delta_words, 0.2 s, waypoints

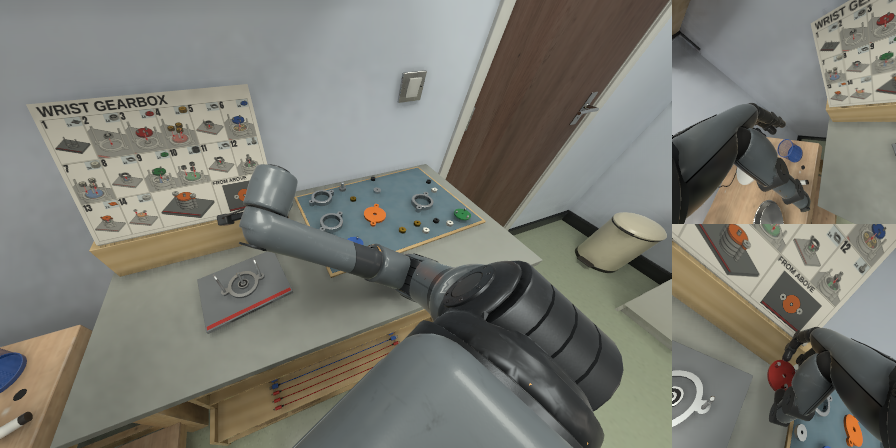R -152 424 404, 2 100 1, -33 -1 94, 27, tips 16 17 108, 27 76 109, 6 45 65, -14 43 58. L -437 170 120, 0 100 0, 88 0 -47, 96, tips 17 13 122, 29 -106 123, 6 -107 125, -18 -107 121. Base. Head -38 45. Camera 532, 0 71 71, 100 0 0

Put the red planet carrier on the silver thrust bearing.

R left 30 up 5 near 39 tipnear 1 ccw 4 close 15t503517495i499483493m500500500r500500500 L right 0 tipaway 0 B500500500
